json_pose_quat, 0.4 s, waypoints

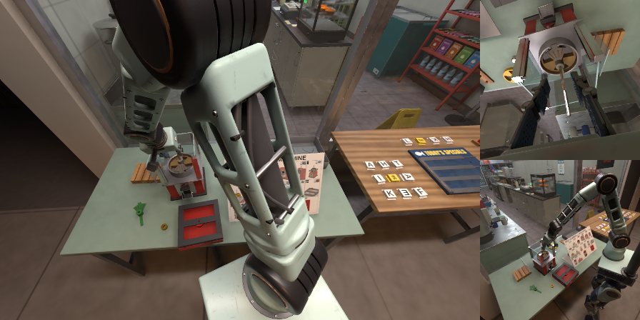R 538 151 312, 49 -10 -87, 20 98 0, 44. Base. Camera -9 104 823, 60 -26 -75, -40 -92 0
{"arm": {"position": [0.538, 0.151, 0.312], "rotation": [0.258, 0.099, 0.961, -0.027], "gripper": 0.044}, "base": [0.000, 0.000, 0.000]}

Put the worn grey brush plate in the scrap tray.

{"arm": {"position": [0.598, 0.138, 0.204], "rotation": [0.257, 0.098, 0.961, -0.027]}}
